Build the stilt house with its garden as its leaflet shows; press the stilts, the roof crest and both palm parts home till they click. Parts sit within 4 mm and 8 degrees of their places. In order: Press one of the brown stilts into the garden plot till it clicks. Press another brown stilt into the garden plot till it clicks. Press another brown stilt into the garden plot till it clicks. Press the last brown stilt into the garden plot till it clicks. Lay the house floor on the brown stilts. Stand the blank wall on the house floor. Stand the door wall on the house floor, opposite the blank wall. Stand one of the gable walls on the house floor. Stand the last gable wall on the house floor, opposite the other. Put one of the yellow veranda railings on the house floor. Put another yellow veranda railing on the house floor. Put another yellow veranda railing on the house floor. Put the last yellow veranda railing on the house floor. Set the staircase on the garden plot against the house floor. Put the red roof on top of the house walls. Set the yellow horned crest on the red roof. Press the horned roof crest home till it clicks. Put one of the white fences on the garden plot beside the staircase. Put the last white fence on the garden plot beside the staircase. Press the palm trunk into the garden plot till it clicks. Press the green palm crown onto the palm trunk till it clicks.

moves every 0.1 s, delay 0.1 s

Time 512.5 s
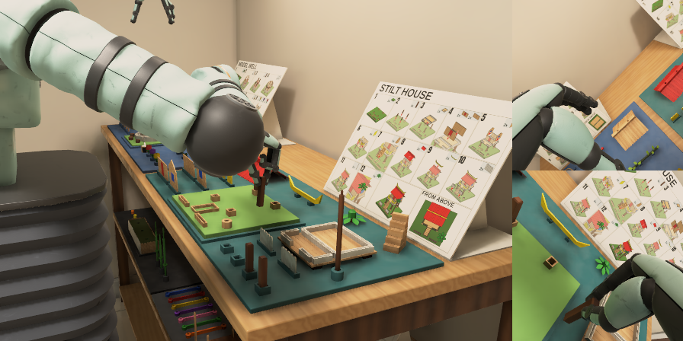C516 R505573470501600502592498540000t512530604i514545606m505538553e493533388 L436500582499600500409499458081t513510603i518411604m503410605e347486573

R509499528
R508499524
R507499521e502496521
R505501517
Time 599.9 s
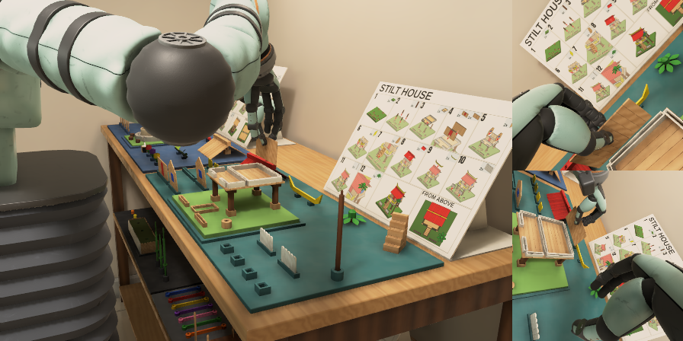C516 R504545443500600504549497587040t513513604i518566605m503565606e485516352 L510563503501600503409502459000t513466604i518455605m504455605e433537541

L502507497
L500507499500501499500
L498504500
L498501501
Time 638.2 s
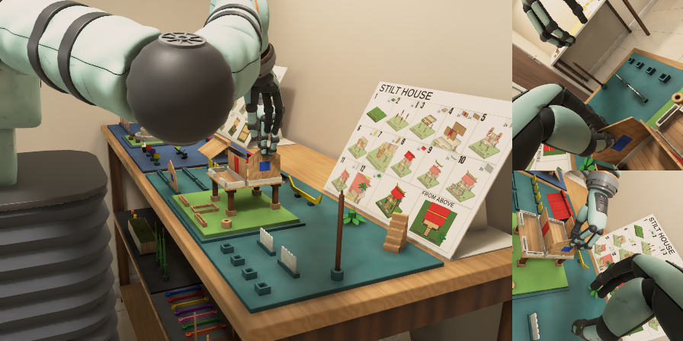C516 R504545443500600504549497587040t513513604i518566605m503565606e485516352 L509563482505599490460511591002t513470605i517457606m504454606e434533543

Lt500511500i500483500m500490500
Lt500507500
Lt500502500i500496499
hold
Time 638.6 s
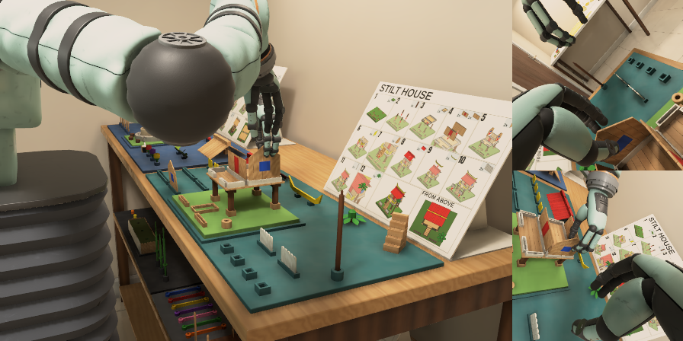C516 R504545443500600504549497587040t513513604i518566605m503565606e485516352 L509563482505599490460511591024t513479605i517441606m504444606e434533543

Li500502500
L499497500
L499495500
L498491500
L498487500
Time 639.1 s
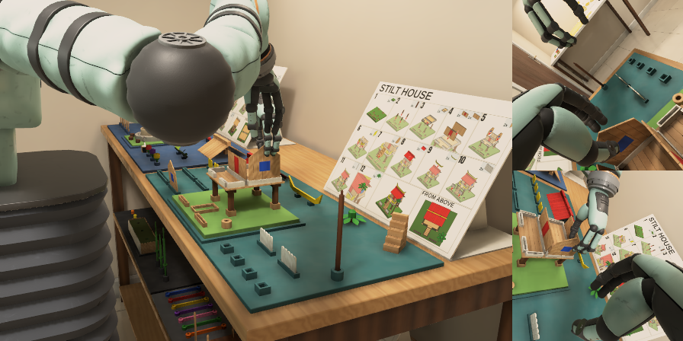C516 R504545443500600504549497587040t513513604i518566605m503565606e485516352 L509562482505599490460511591022t513478604i517443606m504443606e434532543

L498486501
L498485501
L498486501
L496489503
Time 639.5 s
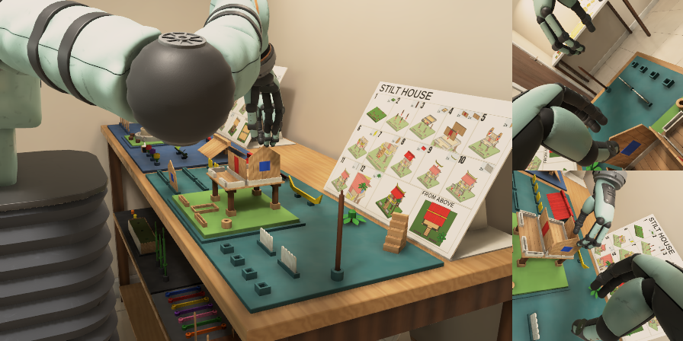C516 R504545443500600504549497587040t513513604i518566605m503565606e485516352 L509556482505599490460511591022t513478604i517443606m504443606e435529544

L493492506
L491495508
L489498510500498500500t499501500i500499500m499499500
L487499512500496500500
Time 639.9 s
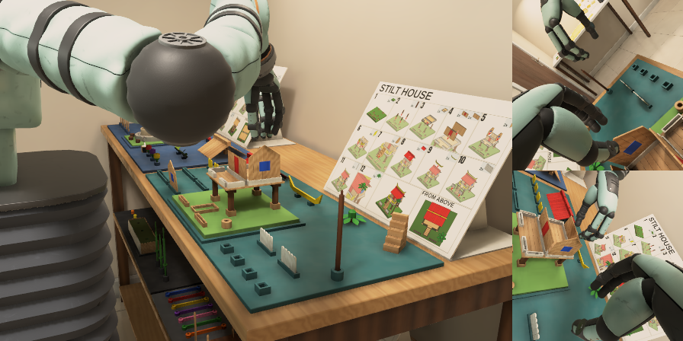C516 R504545443500600504549497587040t513513604i518566605m503565606e485516352 L506554485505599490460511591022t513478604i517443606m504443606e433529548

L486500514500495500500
L484501516500493500500
L482500518500492500500
L481501519500490501500e477507516
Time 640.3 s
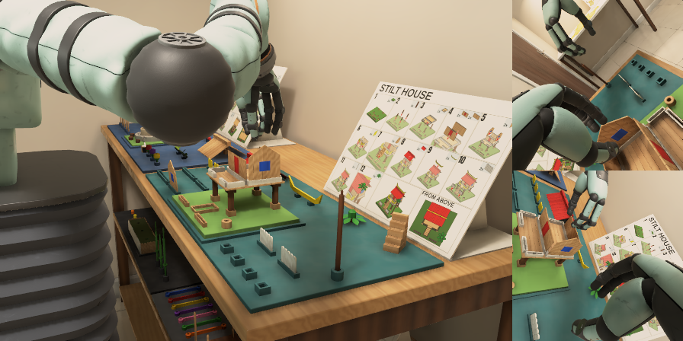C516 R504545443500600504549497587040t513513604i518566605m503565606e485516352 L501555490506599491453511587024t512479604i517442606m503442606e427530553

L480502519499488501500
L480501519500487500500
L480501518500486500500
L480502518500485501500
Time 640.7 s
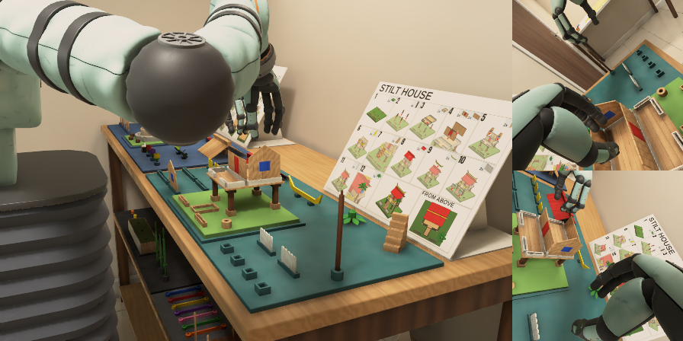C516 R504545443500600504549497587040t513513604i518566605m503565606e485516352 L492556500508599492436511576024t512479604i517442606m503442606e413533563

L481503518500484501500
L481504518500484500500
L480504517500483500500
L479505516500482501500
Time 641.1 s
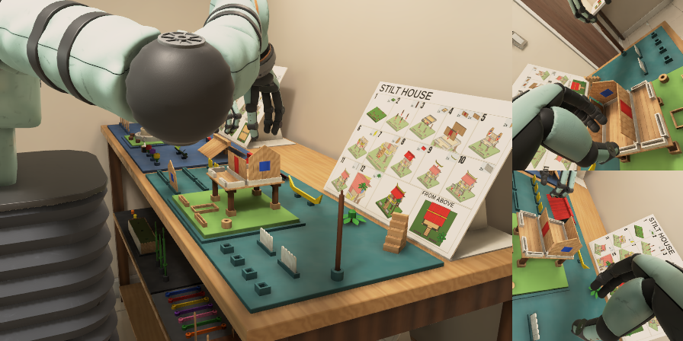C516 R504545443500600504549497587040t513513604i518566605m503565606e485516352 L484558509510599494419512558024t512479604i517442606m503442606e400533569

L479506515500482501500t500501500
L479508514501482500500
L478509512501481500500e476510500
L478510510500481501500
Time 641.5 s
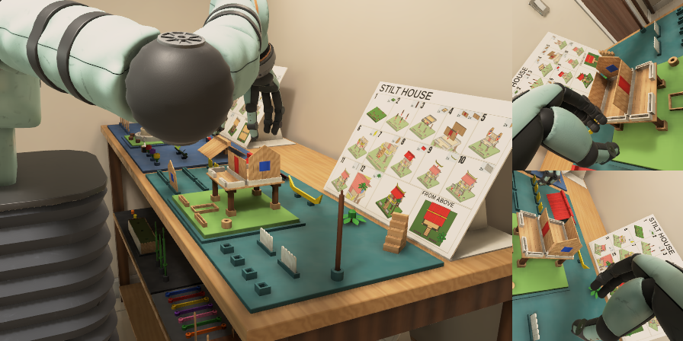C516 R504545443500600504549497587040t513513604i518566605m503565606e485516352 L477561516511599496407511536025t512480604i517442606m503442606e391534571

L478511509500482501500i500499500m500499500
L478511508501483500500
L479511508501483500500
L480511508500483501500
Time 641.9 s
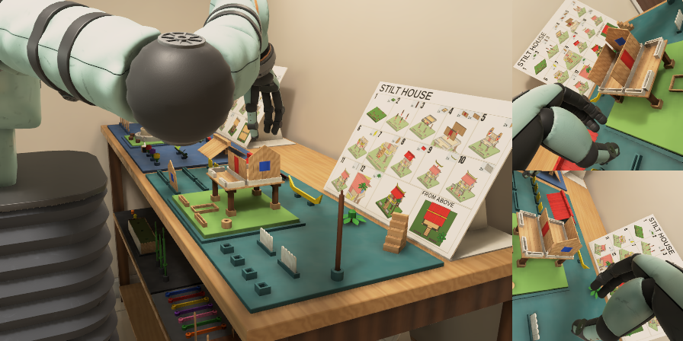C516 R504545443500600504549497587040t513513604i518566605m503565606e485516352 L466566522511599500401511506026t512480604i517441606m503442606e378540569

L481510508500483501500
L482509507501484500500
L485510506501486500500
L488511504501487500500
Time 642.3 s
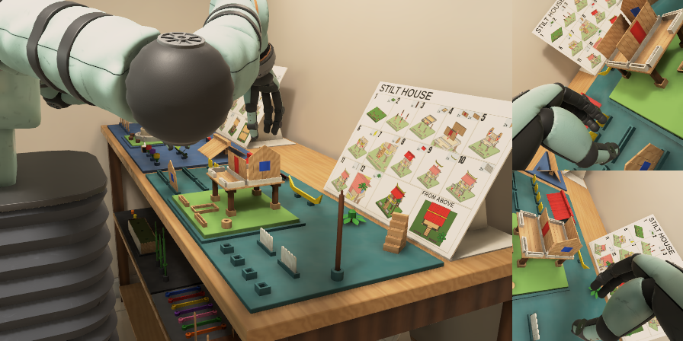C516 R504545443500600504549497587040t513513604i518566605m503565606e485516352 L458571526510599502402510484026t512480604i517441606m503441606e373544567

L490512502500489500500
L493513501500490500500
L496513501501491501500
L498511500501493501500
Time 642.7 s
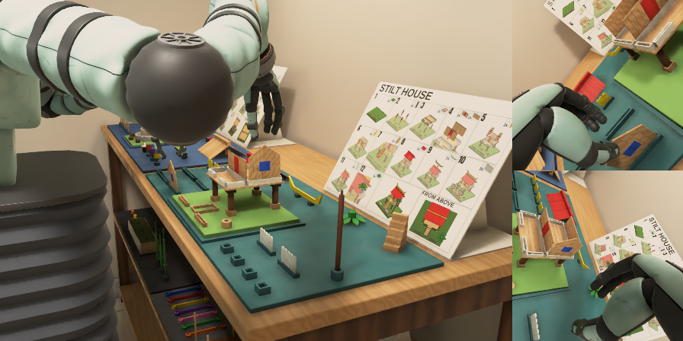C516 R504545443500600504549497587040t513513604i518566605m503565606e485516352 L454577528509599504407510465026t512480604i517441606m503441606e368551560

L499509499500495500500
L499507499500497500500
L499505500
L499504500
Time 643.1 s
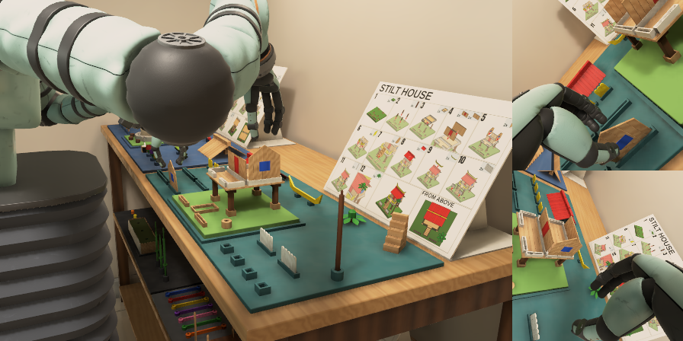C516 R504545443500600504549497587040t513513604i518566605m503565606e485516352 L453582527508600505409510459026t512480604i517441606m503441606e368554558

L499502500
hold
L499499500
hold
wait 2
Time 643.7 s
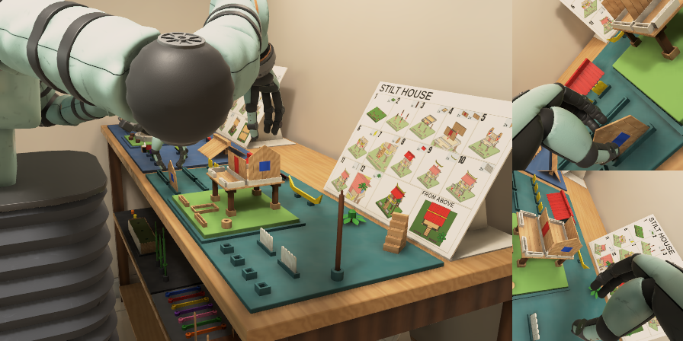C516 R504545443500600504549497587040t513513604i518566605m503565606e485516352 L453583528508600505409510459026t512480604i517441606m503441606e367554558

hold
hold
L499499499
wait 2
L500498500500500499500t500497500i500504500m500504500
L500498500500500498500i500503499m500502499
L500499501t501493499i500505499m501503499
Lt500496500i500503500m500504500
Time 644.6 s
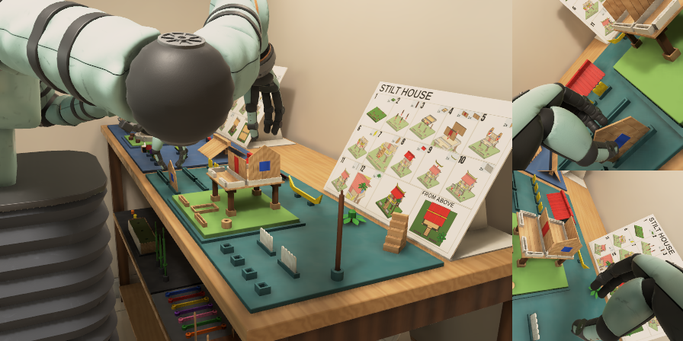C516 R504545443500600504549497587040t513513604i518566605m503565606e485516352 L454583528510599505410511459021t513477604i517444605m503444605e367554558

Lt500498500i500501500m500501500
Lt500501500m500501500
L499498499t500499500i500501500m500501500
Lt500495499i500504500m500502500
Lt500497500m500504500
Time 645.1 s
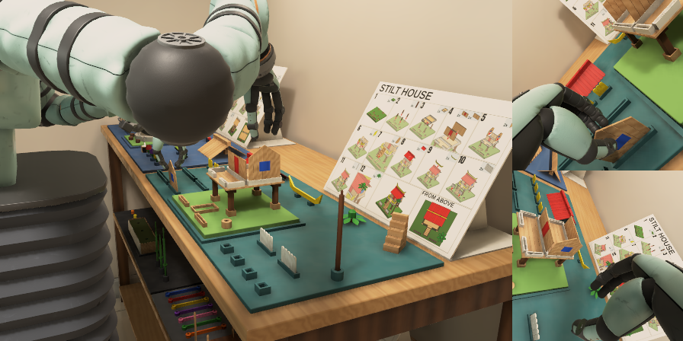C516 R504545443500600504549497587040t513513604i518566605m503565606e485516352 L454583528510599505410511459013t513473604i517448605m503447605e367554558

L499499500t500497500i500504500m500505500
Lt500498501i500504500m500505500
Lt500497500i500504500m500505500
Lt500496500i500504500m500505500
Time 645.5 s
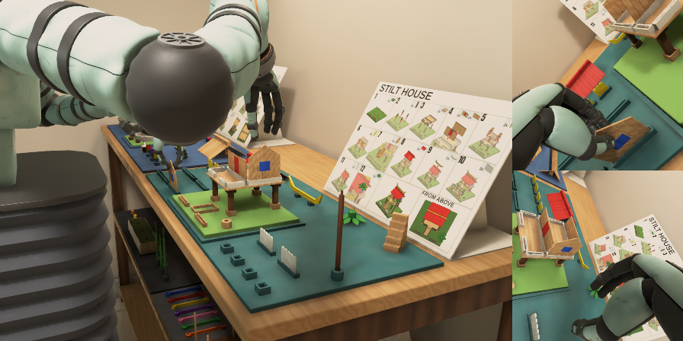C516 R504545443500600504549497587040t513513604i518566605m503565606e485516352 L454583528510599505410511459006t513470604i517452605m503452605e367554558

Lt500496500i500504500m500505500
Lt500496500i500505500m500504500
Lt500499499i500501499m500501499
Lt500495497i500503498m500502498
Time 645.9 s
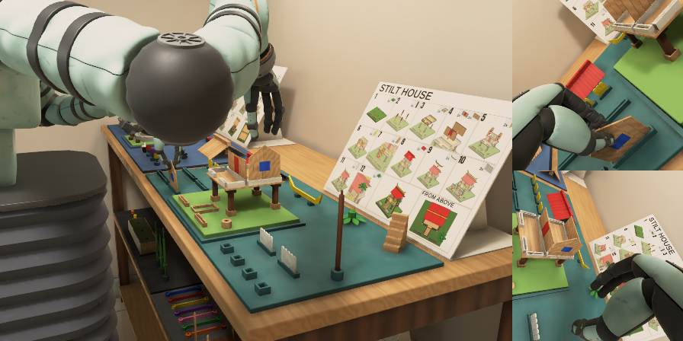C516 R504545443500600504549497587040t513513604i518566605m503565606e485516352 L454583528510599505410511459000t513468605i518456606m503456606e367554558

Lt501492497i500503498
hold
hold
L499497499
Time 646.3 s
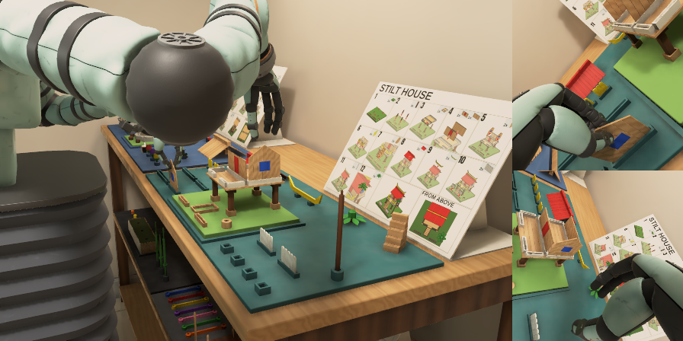C516 R504545443500600504549497587040t513513604i518566605m503565606e485516352 L454583528510599505410511459000t513467604i518456605m503456605e367554558

L499495499m501503499
L499493500
L499493501
L500492500
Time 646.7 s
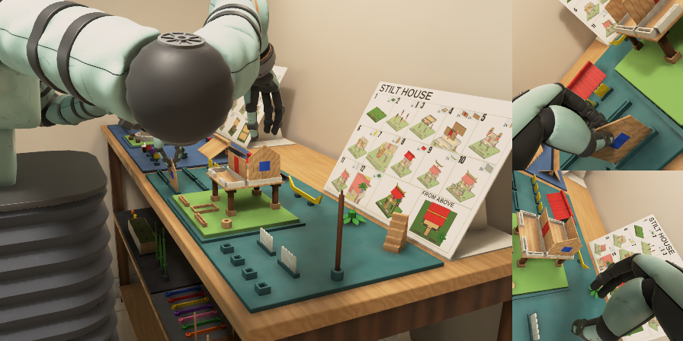C516 R504545443500600504549497587040t513513604i518566605m503565606e485516352 L454581528510599505410511459000t513467604i518456605m504456605e367554558

L500490499
L500489500
L500490500
L502490500
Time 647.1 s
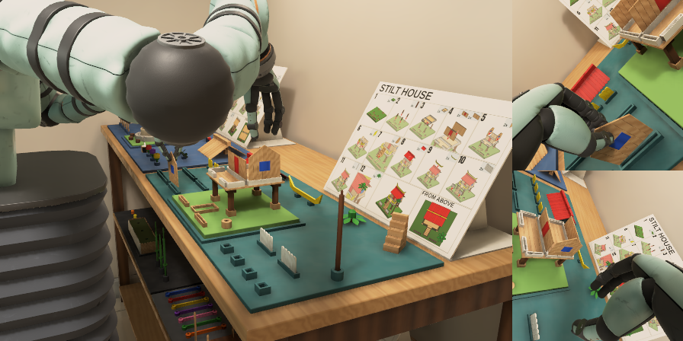C516 R504545443500600504549497587040t513513604i518566605m503565606e485516352 L454577528510599505410511459000t513467604i518456605m504456605e369554558

L503490500
L505491501
L506491501
L508492501500501500500
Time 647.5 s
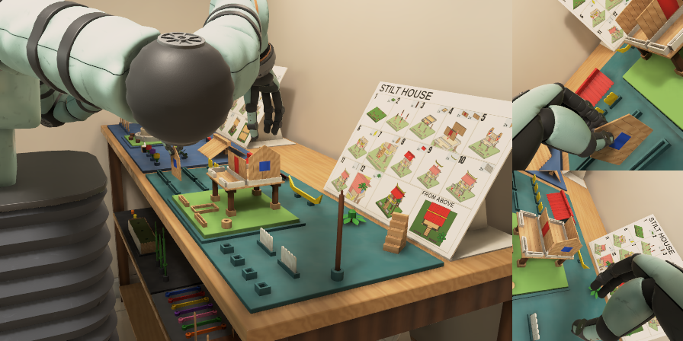C516 R504545443500600504549497587040t513513604i518566605m503565606e485516352 L457573528510599505410511459000t513467604i518456605m504456605e373554558

L509492501500503500500
L510492502500506499500e509490509
L510492502500507499500
L510491502500508500500
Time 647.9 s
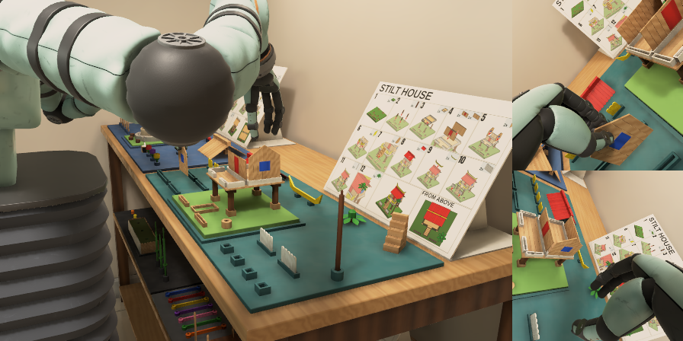C516 R504545443500600504549497587040t513513604i518566605m503565606e485516352 L461571529511599505407512465000t513467604i518456605m504456605e376552560

L511491502500510500500
L511491502500512500500
L511491502500513500500
L510491502500514500500
